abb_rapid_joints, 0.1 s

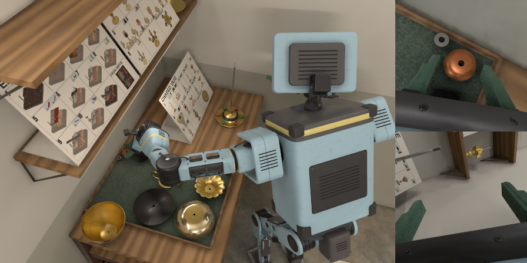R joints 63 26 -33 138 18 -34 -59, 477 -34 341, 62 70 34, -23 -25 94, 110. L joints 85 85 -68 89 47 -69 84, 471 715 41, 23 59 -78, 93 -37 0, 59. Torso joints 365. Base. Camera -591 700 1274, 64 -21 -74, -32 -95 -1
T_ROB_R: MoveAbsJ [63.1,25.7,-32.6,138.1,17.7,-34.5,-59.5], vmax, fine, tool0;
T_ROB_R: g_MoveTo 109.6;
T_ROB_L: MoveAbsJ [85.0,85.3,-68.2,89.0,47.2,-68.7,84.4], vmax, fine, tool0;
T_ROB_L: g_MoveTo 59.1;
Set_torso [365.4];
Set_base [0.0,0.0,0.0];

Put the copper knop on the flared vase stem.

T_ROB_L: MoveAbsJ [84.7,84.8,-68.3,87.9,47.2,-67.9,84.1], vmax, fine, tool0;
